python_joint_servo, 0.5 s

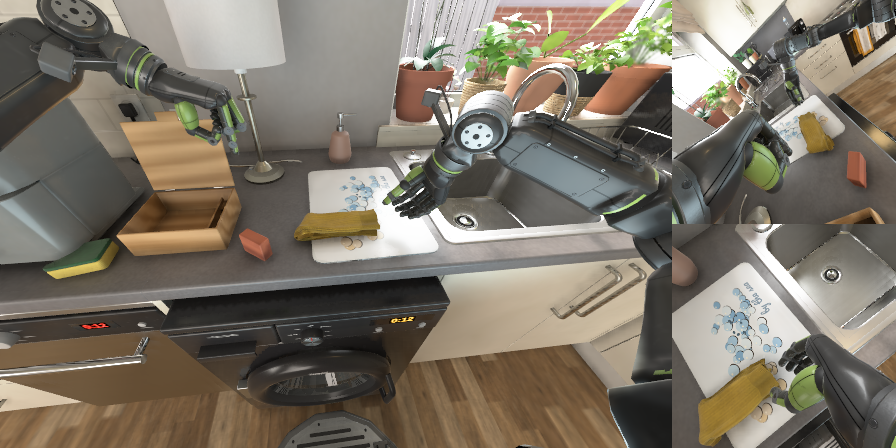R joints 96 55 -75 109 86 -87 127, 495 -180 87, 11 69 -72, 47 -67 -57, 35, tips 15 22 124, 21 72 125, 4 72 125, -13 73 122, -27 75 110. L joints 111 37 -88 62 143 -83 -56, 526 138 213, 0 -26 -96, -1 96 -26, 0, tips 21 -44 80, 17 -48 125, 6 -44 74, -10 -40 66, -22 -39 60. Torso joints 321. Base. Head -6 42. Camera 106 -9 386, 74 -8 -67, -11 -99 0
right.servo_j([1.669, 0.960, -1.314, 1.906, 1.506, -1.525, 2.211])
right.gripper.move(0.035)
right.move_thumb(0.015, 0.022, 0.124)
right.move_index(0.021, 0.072, 0.125)
right.move_middle(0.004, 0.072, 0.125)
right.move_ring(-0.013, 0.073, 0.122)
right.move_little(-0.027, 0.075, 0.110)
left.servo_j([1.943, 0.653, -1.529, 1.090, 2.501, -1.451, -0.985])
left.gripper.move(0.000)
left.move_thumb(0.021, -0.044, 0.080)
left.move_index(0.017, -0.048, 0.125)
left.move_middle(0.006, -0.044, 0.074)
left.move_ring(-0.010, -0.040, 0.066)
left.move_little(-0.022, -0.039, 0.060)
torso.move(0.321)
base.move(0.000, 0.000, 0.000)
head.move(-0.107, 0.731)

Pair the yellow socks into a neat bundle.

right.servo_j([1.693, 0.941, -1.323, 1.943, 1.425, -1.492, 1.998])
right.gripper.move(0.043)
right.move_thumb(0.015, 0.018, 0.124)
right.move_index(0.021, 0.076, 0.125)
right.move_middle(0.004, 0.076, 0.125)
right.move_ring(-0.013, 0.076, 0.122)
right.move_little(-0.027, 0.078, 0.110)
left.move_thumb(0.022, -0.044, 0.081)
left.move_middle(0.006, -0.043, 0.075)
base.move(0.000, 0.000, -0.001)
